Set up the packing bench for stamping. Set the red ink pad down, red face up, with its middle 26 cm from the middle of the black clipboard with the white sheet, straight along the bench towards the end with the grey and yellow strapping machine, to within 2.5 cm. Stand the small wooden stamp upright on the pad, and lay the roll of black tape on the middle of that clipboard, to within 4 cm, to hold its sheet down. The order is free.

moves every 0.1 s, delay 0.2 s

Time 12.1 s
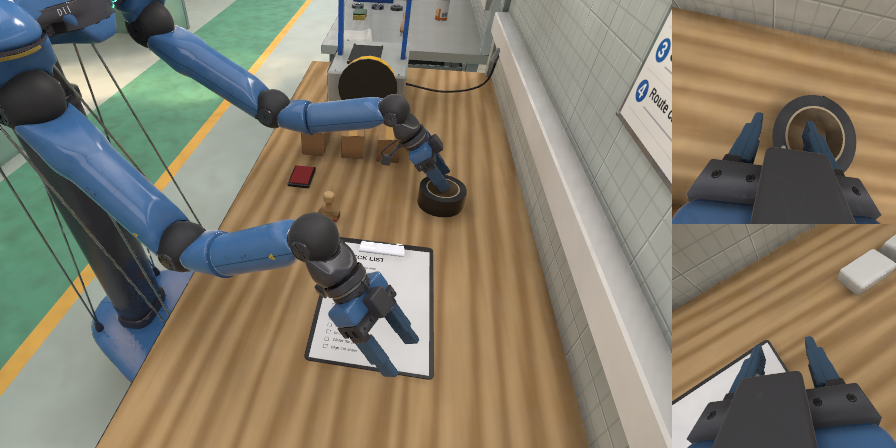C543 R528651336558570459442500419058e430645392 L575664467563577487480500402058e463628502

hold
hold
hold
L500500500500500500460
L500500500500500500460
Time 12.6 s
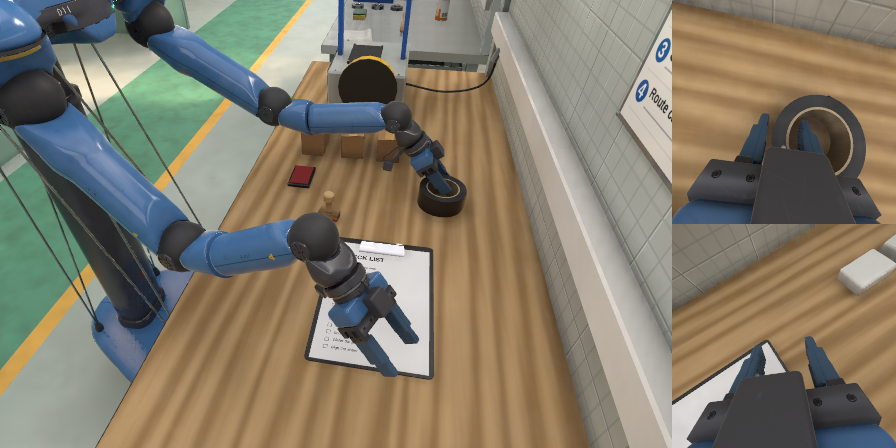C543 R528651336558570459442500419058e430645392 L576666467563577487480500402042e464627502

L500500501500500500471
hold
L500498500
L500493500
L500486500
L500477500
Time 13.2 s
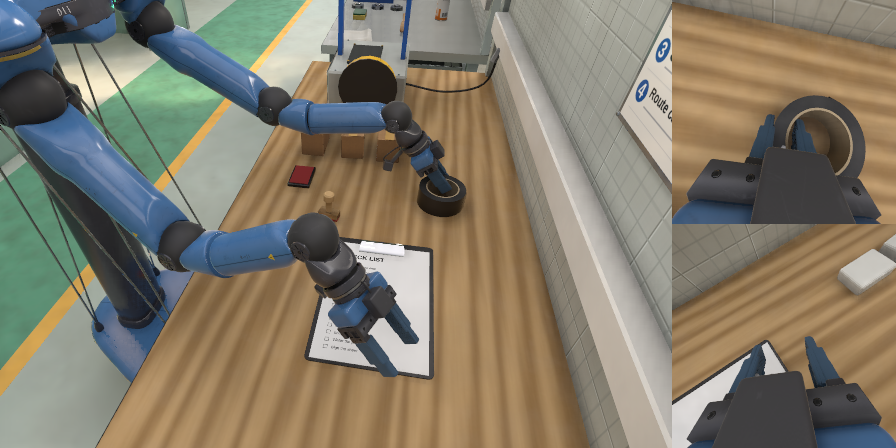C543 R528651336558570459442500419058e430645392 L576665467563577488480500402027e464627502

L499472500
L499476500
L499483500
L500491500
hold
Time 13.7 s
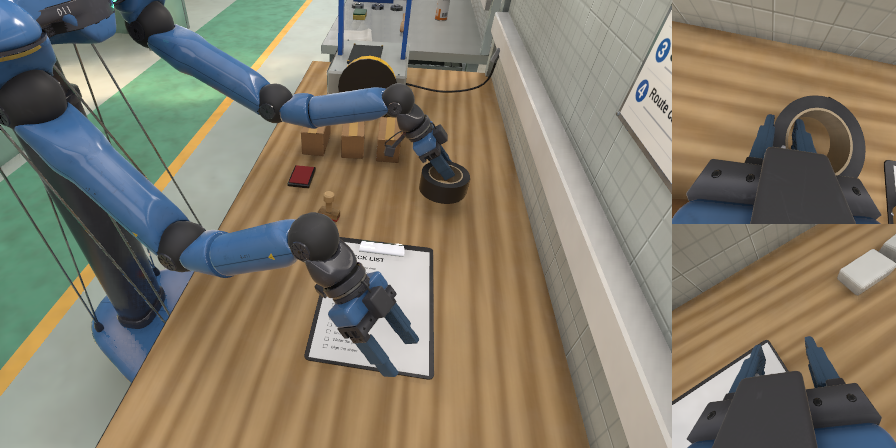C543 R527650336558570459442500419058e430645392 L576654467563577488480500402027e465624501

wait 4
L499498500
hold
hold
L494499492499501500500
L489499482499502500500
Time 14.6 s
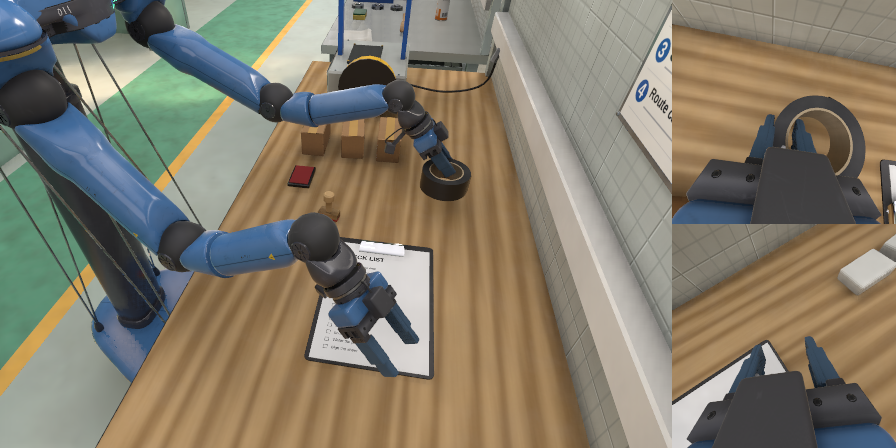C543 R528651336558570459442500419058e430645392 L576653467563577488480500402027e465624501

L483499470500503500500
L477499460500504500500
L474499455500505500500
L474498453500505500500
R499499501 L473499453499505500500
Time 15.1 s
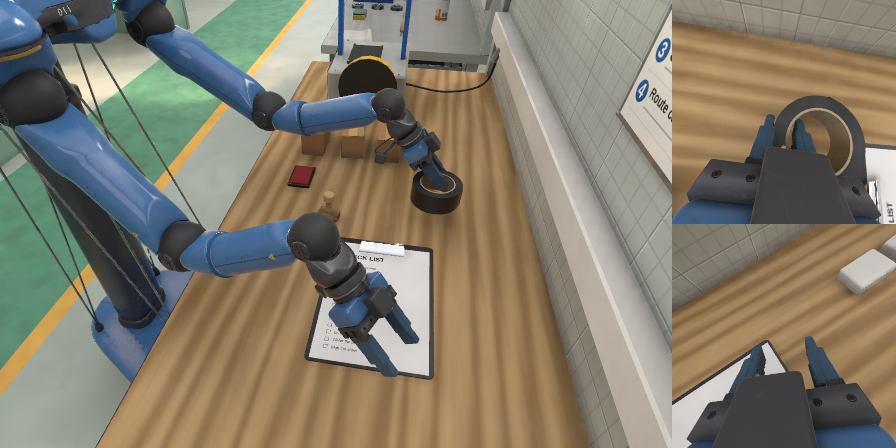C543 R528651336558570459442500419058e430645392 L567654452562577484475500403027e461628496

L473500453499505500500
L473499452499505500500
L473498452500505500500
L473498453500505500500
L473499453499505500500
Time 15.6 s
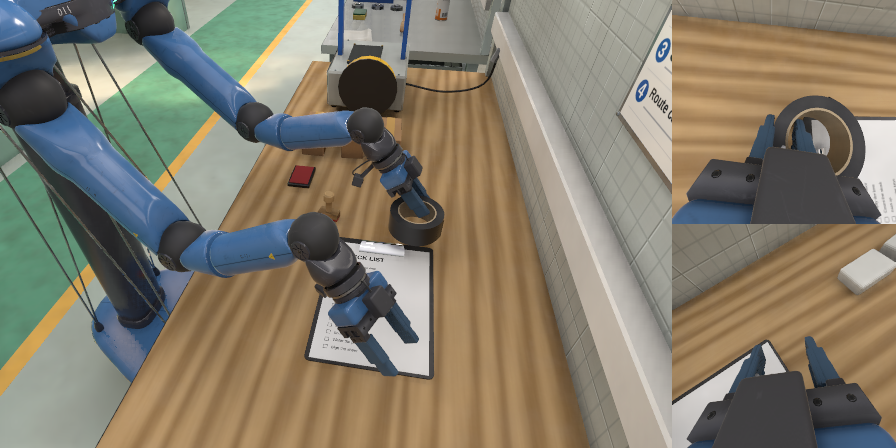C543 R527651336558570459442500419058e430645392 L551654424560577478465500406027e452629482

L473500453499505500500
L474501453500505500500
L474505455500505500500
L476510459499505500500
L484515472
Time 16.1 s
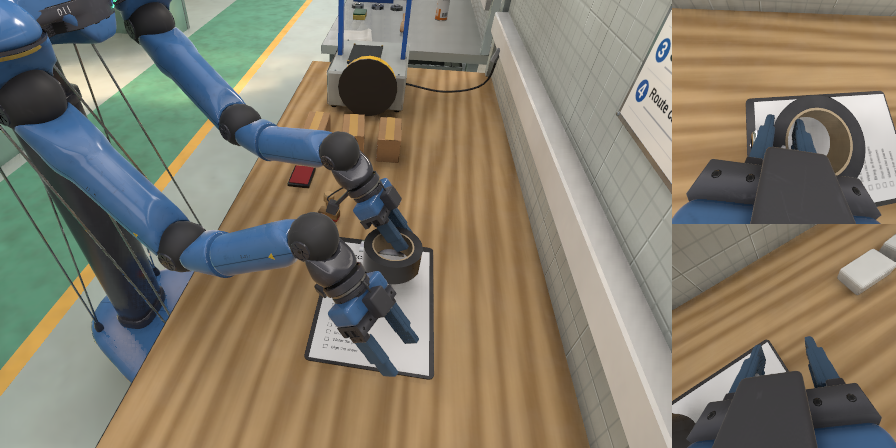C543 R527651336558570459442500419058e430645392 L536655398558577472456501410027e446623470

L491518485
L496517495
L499513500500501500500
L500507501
hold
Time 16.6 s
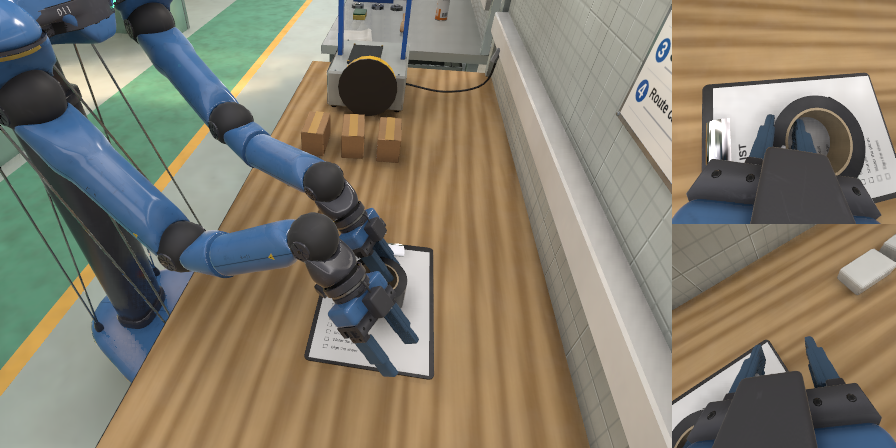C543 R527651336558570459442500419058e430645392 L531664389557577470454500411027e444620466

hold
L500499500500500500521
hold
hold
hold
hold
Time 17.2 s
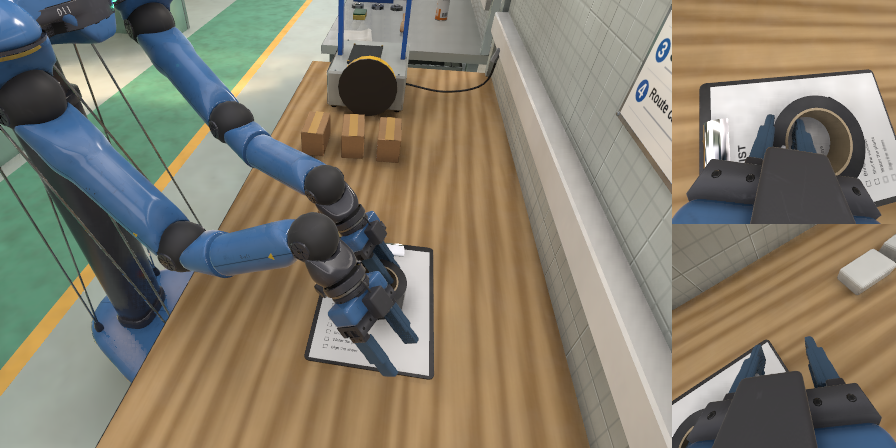C543 R527650336558570459442500419058e430645392 L531665389557577470453500412034e444620466

hold
L499499501
L497494502
L495488503
L491478504
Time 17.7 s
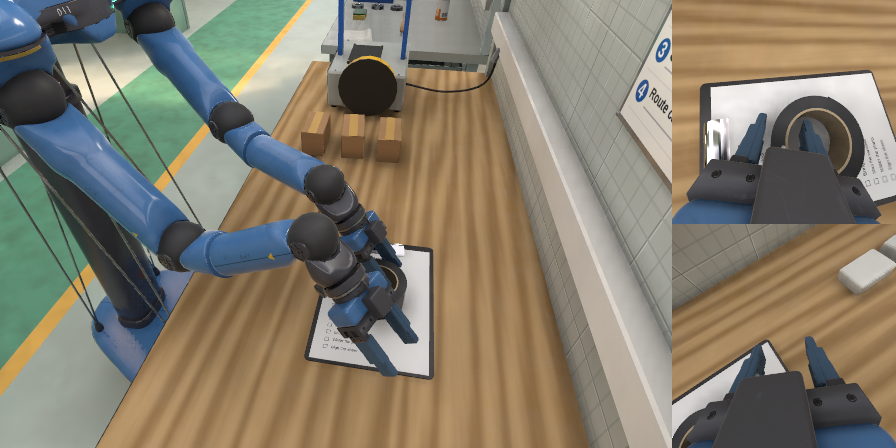C543 R527651336558570459442500419058e430645392 L531664390557577470453500412048e443621467

L489470505
L489472505
L492479504
L496489502
L499496501
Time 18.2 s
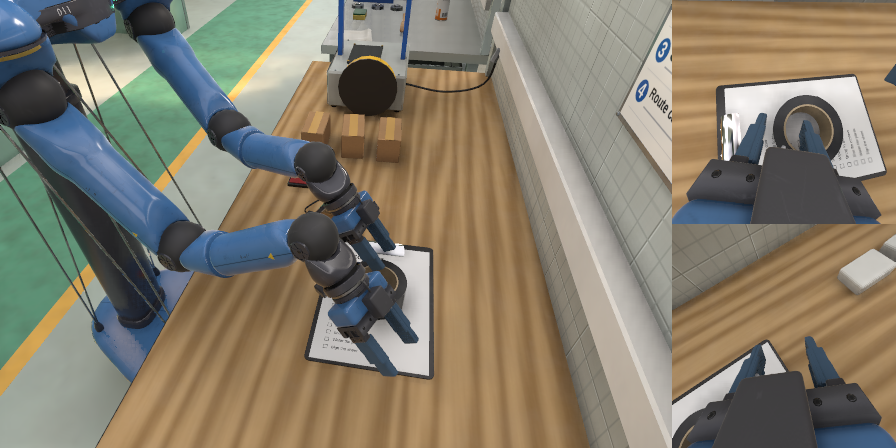C543 R527650336558570459442500419058e430645392 L526653392557576470453500412048e441626468

hold
hold
L500499500
R500496500e501496500 L500496500e500496500
R500490500e501490500 L499490500e500491500
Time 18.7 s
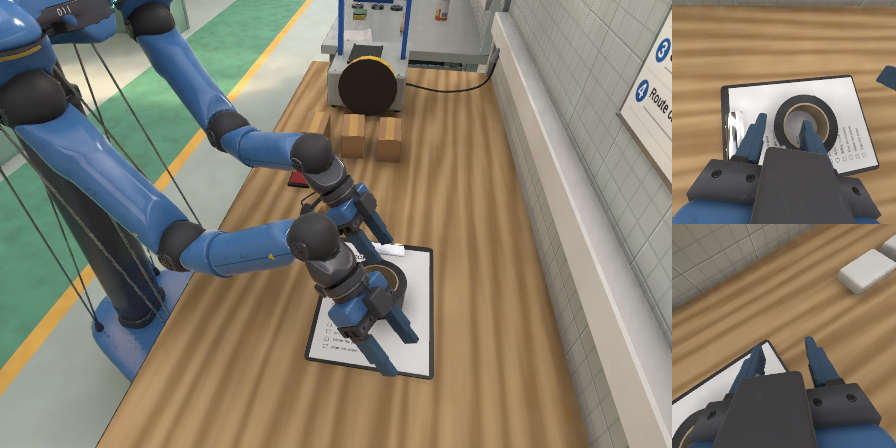C543 R527651336558570459442500419058e430645392 L525650392557577470453500412048e441627468

R500483500e500483500 L499483500e500484500
R499478500e501479500 L499478500e500479500
R499473501e502477499 L500474500e501477499
R499474501e502478499 L500475501e501478499
R500478500e501479500 L500478501e500479500
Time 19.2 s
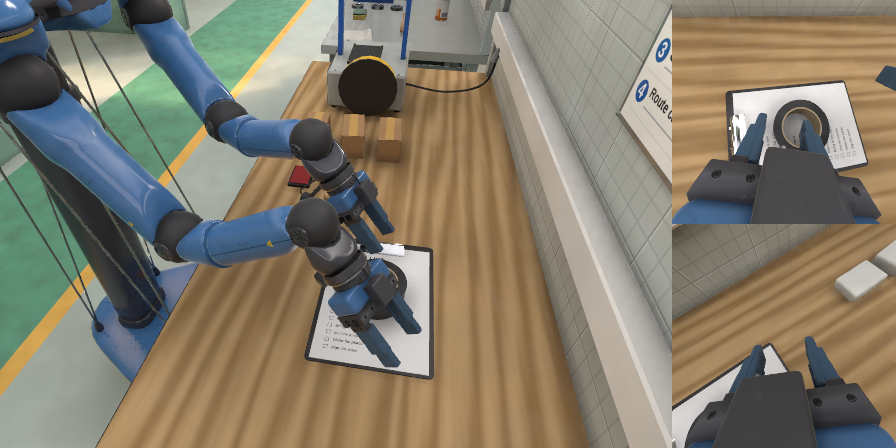C543 R527642336558571459442500419058e430638392 L525641392557577470453500412048e441620468

R500480500e500479500 L500480500e500480500
R500480500e500479500 L500480500e500480500
R500479500e501479500 L499479500e500479500
R500478500e501478500 L499478500e500479500
R500478500e501478500 L500478500e500479500
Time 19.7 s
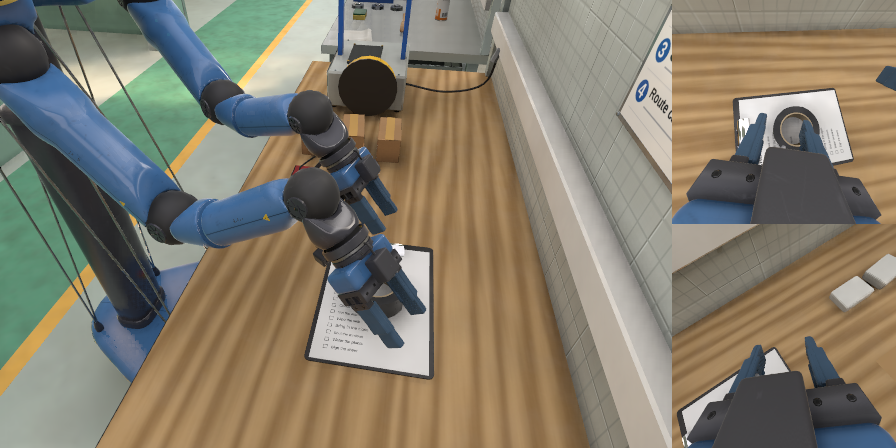C543 R527630336558571459442500419058e430627392 L525629392557577470453500412048e441608468

R499479500e500479500 L500479500e500479500
R499479500e500479500 L500480500e500479500
R500481500e500480500 L500482500e500480500
R500486500e499482501 L500486500e499483501
R500493501e499490501 L499492501e499490501
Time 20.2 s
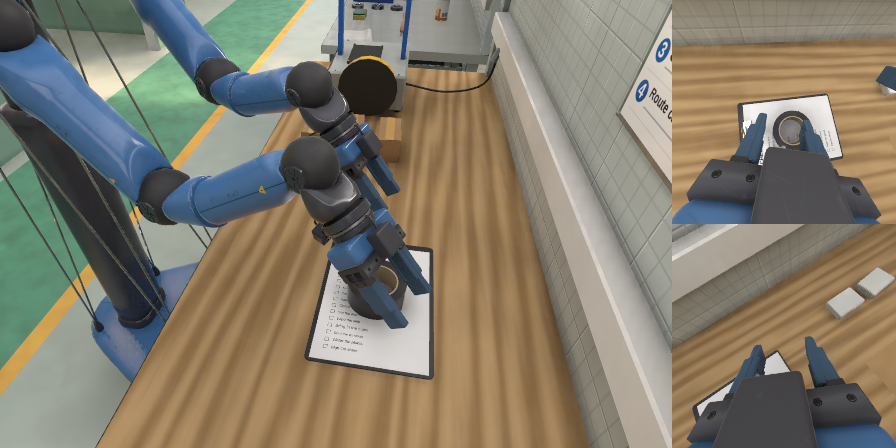C543 R527618336558570459442500419058e430615392 L525618392557577470453500412048e441596468

hold
L500500500
hold
hold
R499499500 L499499501500500500540
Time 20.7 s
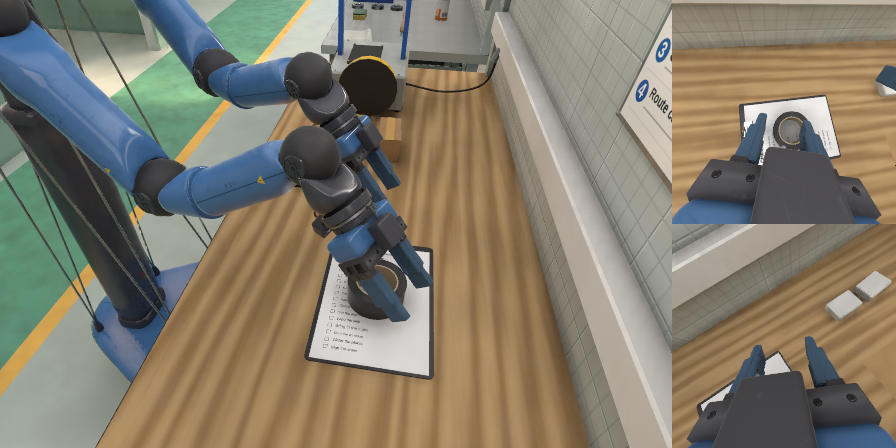C543 R528616336558570459442500419058e430610392 L525615392557577470453500412048e441592468

L496502508500499501540
L492506516500498501540
L487511525501498501540
L482516534501497502500
L479518540501496503500
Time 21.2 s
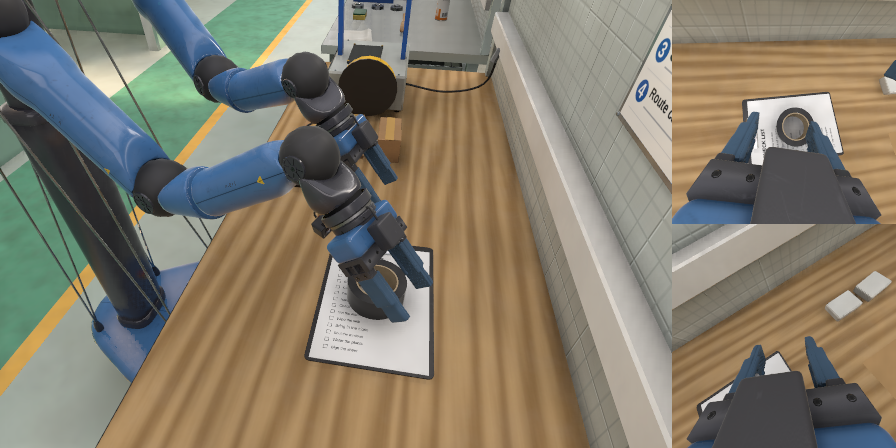C543 R527616336558570459442500419058e430610392 L522618399556578472455500411083e439599472

L478519542502496504500
L477519542502496504500
L477520542502496503500
L478520542502496503500
L478520543501495504500
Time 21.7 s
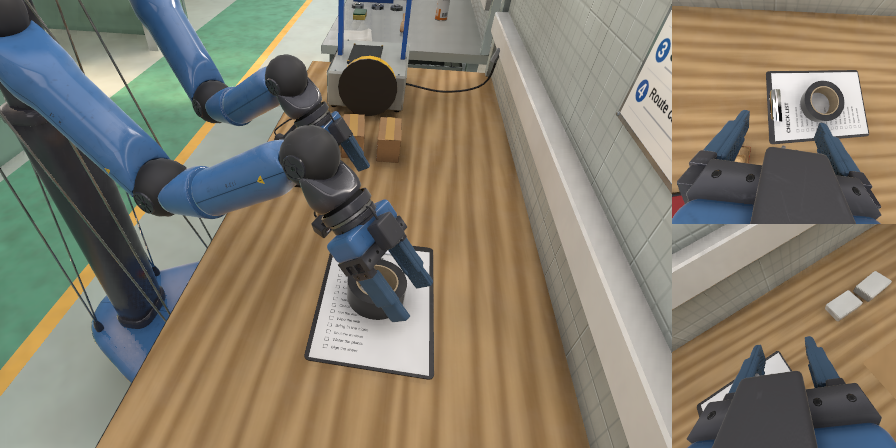C543 R527616336558570459442500419058e430610392 L510628422554581478462500408094e430618486

L477520543501495504500
L477520543502496503500
L477520542502496503500
L477520542501496504500
L477520543501496504500
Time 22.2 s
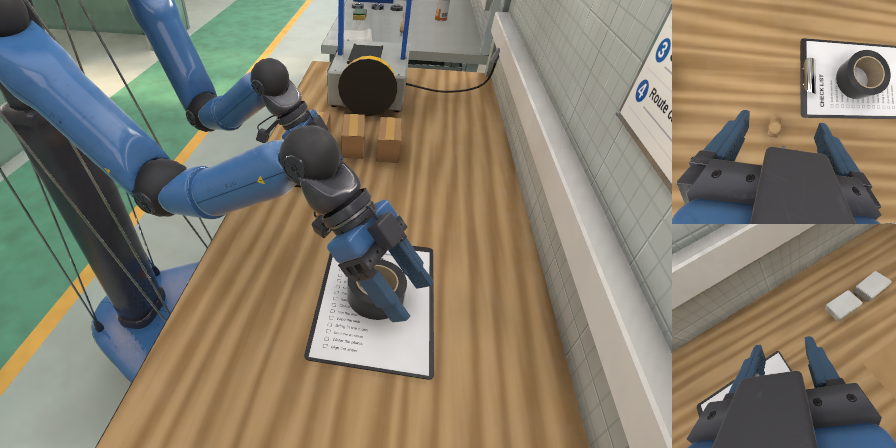C543 R527616336558570459442500419058e430610392 L498639445550585484469500405094e418631501

L478520542501496504500
L477520542502496504500
L478519542502496503500
L478519541501496503500
L479518539501496503500
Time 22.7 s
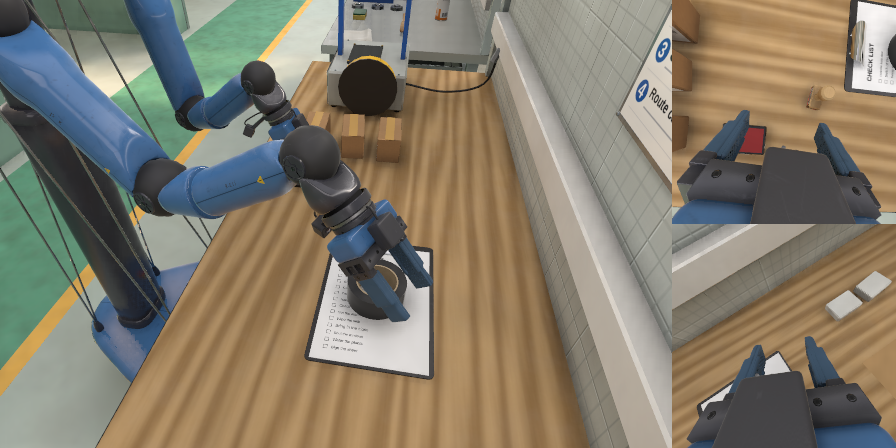C543 R527616336558570459442500419058e430610392 L486650469545588489476500403094e404639517

L483515532501496503500
L487511523
L492507514500499501500
L496503507500499501500
hold
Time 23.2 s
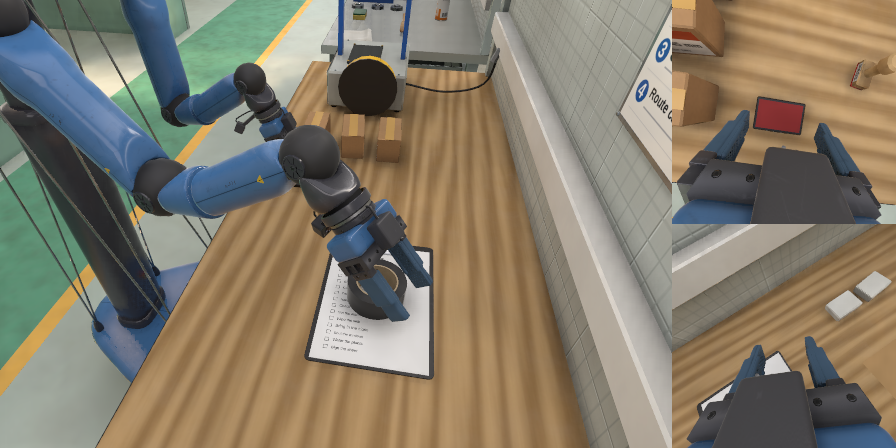C543 R527615336558570459442500419058e430610392 L478658485542590491481500402094e392641526

L500500501
hold
hold
L502507500
L506515499
L508519498
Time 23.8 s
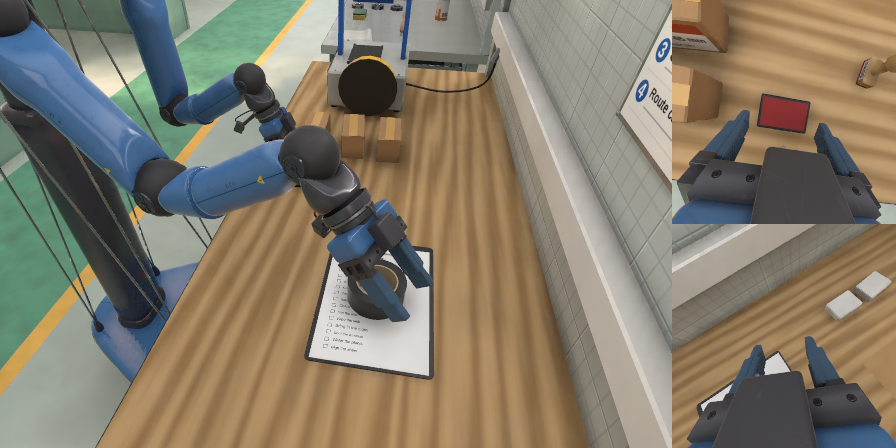C543 R527616336558570459442500419058e430610392 L478659485542591492482500402094e392641527

L508520498
L507517499
L505512500
L502506500
hold
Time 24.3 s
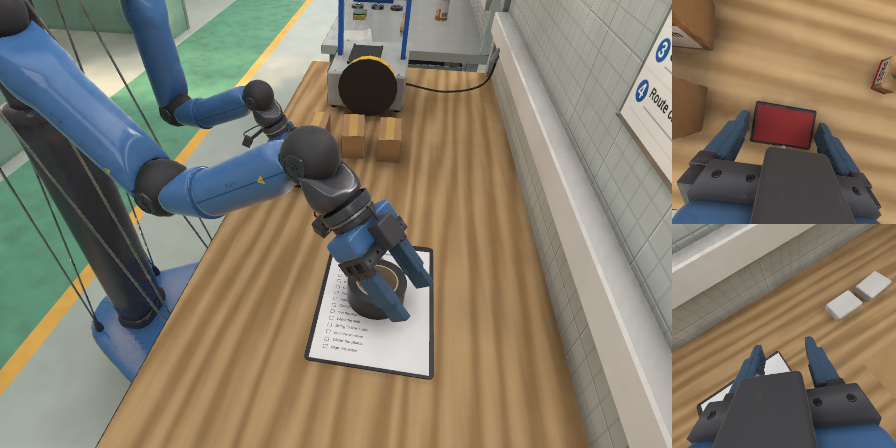C543 R527616336558570459442500419058e430610392 L482669485541591492482500402094e392641527

hold
L500499500500500500460
L500499500500500500460
L500500500500500500460
hold
L500500500500500500490
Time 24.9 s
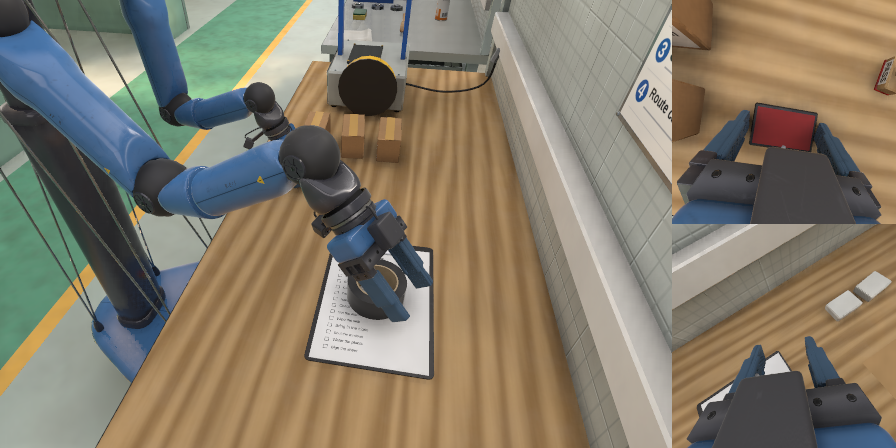C543 R527616336558570459442500419058e430610392 L482669485542591492482500402091e392641527

L500500500500500500490
L500499500500500500490
L500494500
L500488500
L500480500
L500475500
L500477500
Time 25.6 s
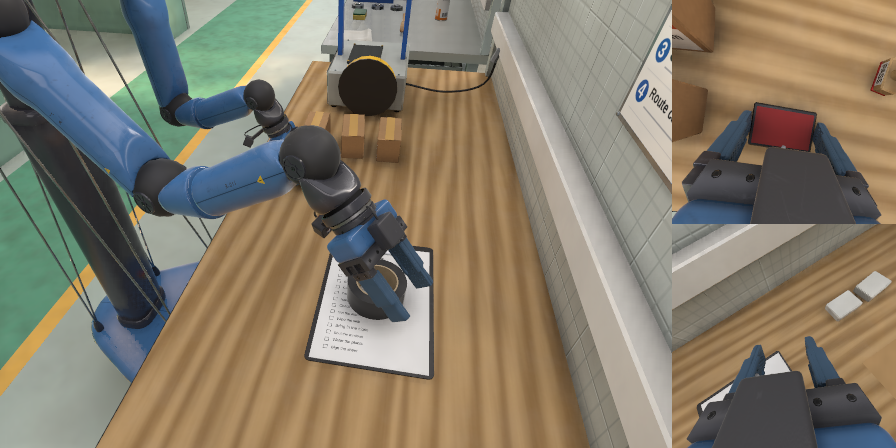C543 R527616336558570459442500419058e430610392 L482666485542591492482500402089e393641526

L499483500
L500490500
hold
hold
hold
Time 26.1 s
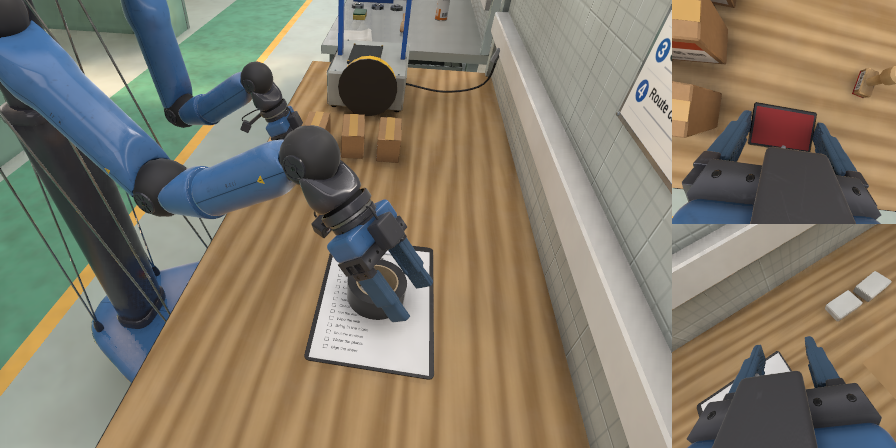C543 R527616336558570459442500419058e430610392 L482657484542591492481500402089e396641524

hold
L506500496
L515500490500502500500
L525500483501503500500
L534500478500504500500
L539500475500505500500
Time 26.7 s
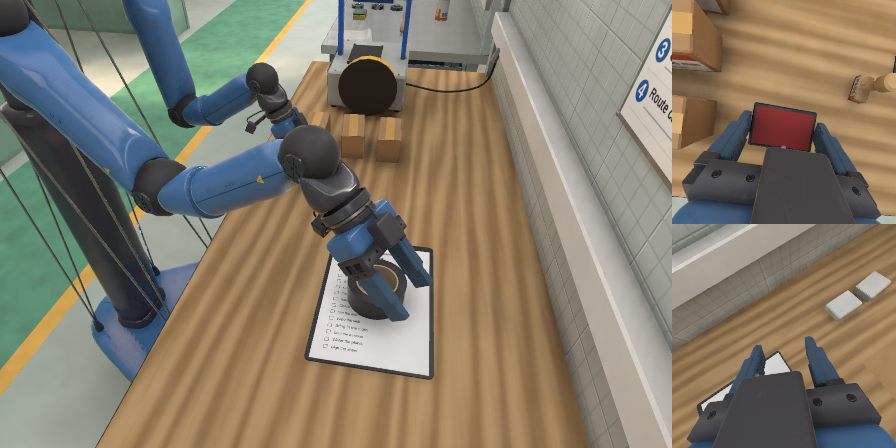C543 R527615336558570459442500419058e430610392 L486657481541591491480500402089e399640523

L541500473500505500500
L541499472500506500500
L541499472499506499500
L541500471499506499500
L540500470500507500500
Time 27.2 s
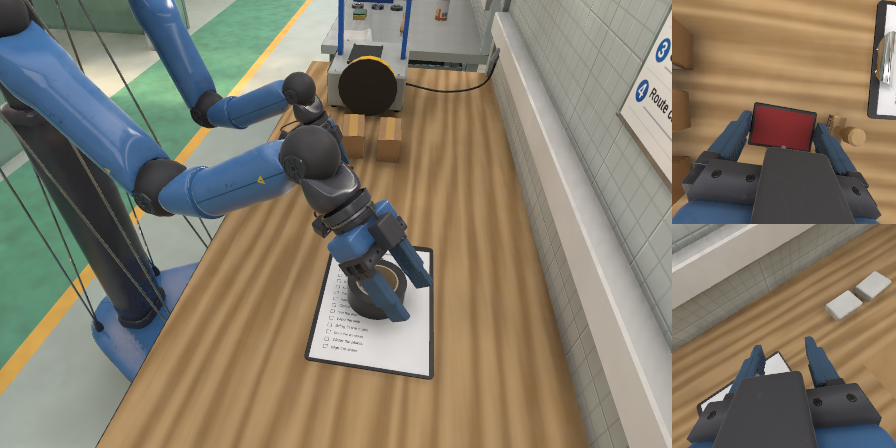C543 R527616336558570459442500419058e430610392 L511657465540591487469500405089e422632509

L540499470500508500500
L539501470499509499500
L534507472499510499500
L527513476499509499500
L515517485499506499500
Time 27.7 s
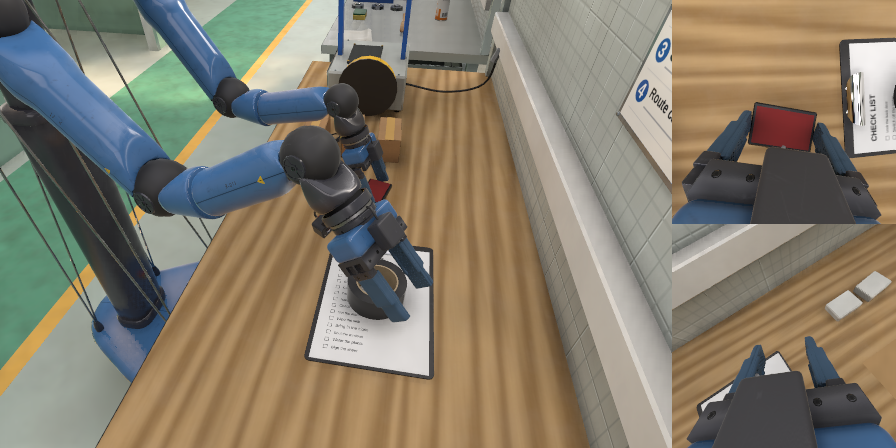C543 R527616336558570459442500419058e430610392 L532659448537591481455500411089e441617499

L505519495
L500517499
L499513500500500500500
L499507500
hold
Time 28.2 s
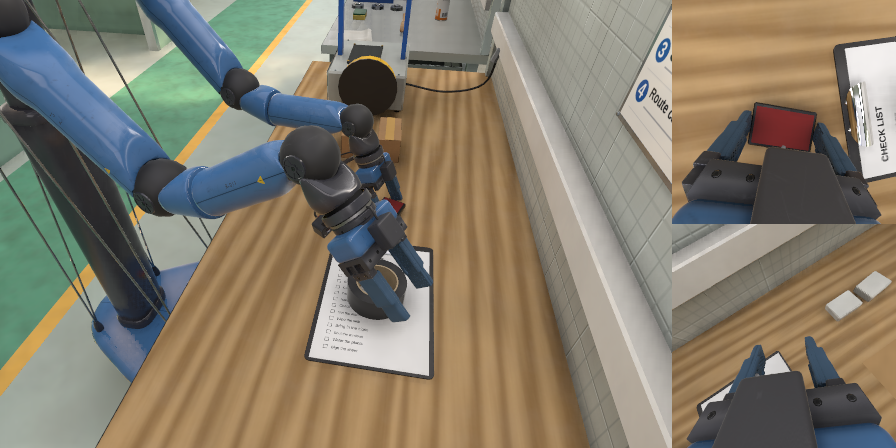C543 R527616336558570459442500419058e430610392 L536668444537591479450500413089e445613496

hold
hold
L500500500500500500514
hold
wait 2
L498497501
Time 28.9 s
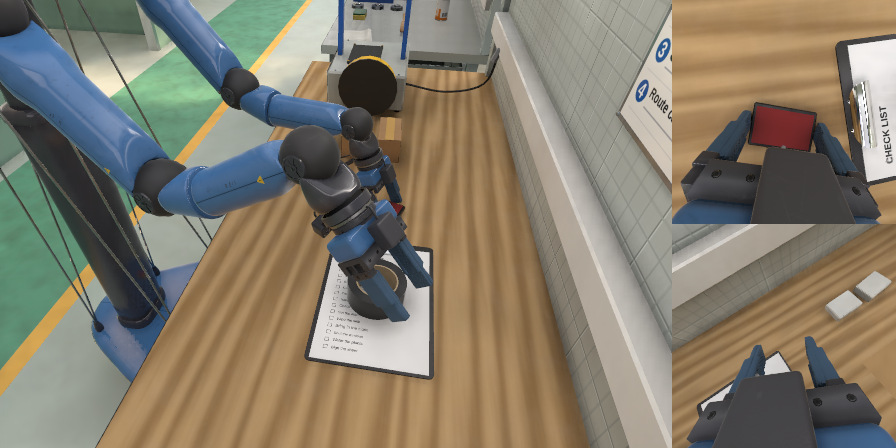C543 R527616336558570459442500419058e430610392 L536669444537591479450500413094e445613496

L496491502
L494483503500500500470
L490474504
L483470499
L474470488500499500500
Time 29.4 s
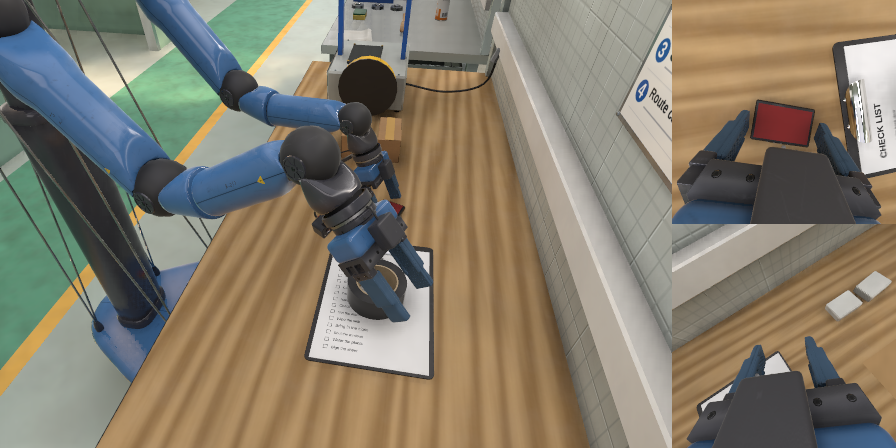C543 R527616336558570459442500419058e430610392 L534665445537591479450500413094e443615497

L464474485500498500500
L456480492501498500500
L451485501501498501500
L450488507500498501500
L455490510
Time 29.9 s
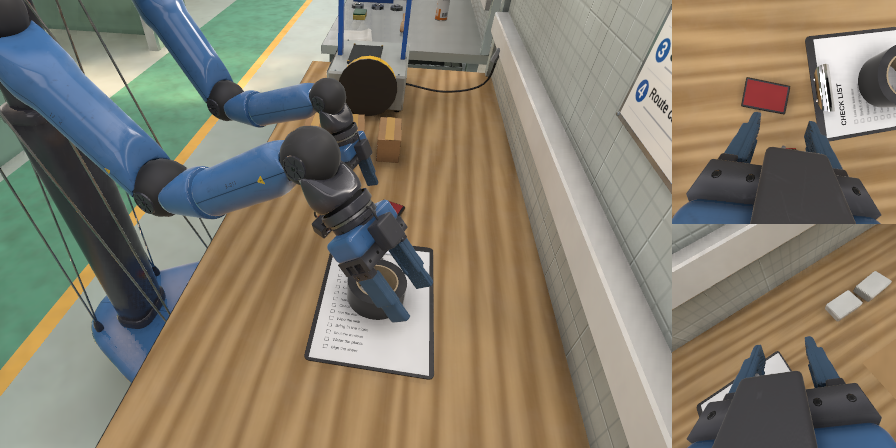C543 R527616336558570459442500419058e430610392 L516650441538590480452500412064e430624498

L464493509
L476496506
L486498503
L494499501
hold
